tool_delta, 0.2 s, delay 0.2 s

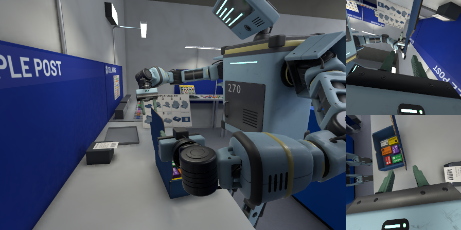R -112 200 834, 22 82 -53, -96 9 -27, 50. L 1 184 483, -26 3 97, -96 6 -26, 45. Base. Camera 460, 1 25 97, 100 -3 0

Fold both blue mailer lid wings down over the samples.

R502504503501500497499 L499506508496496496500 B500500500
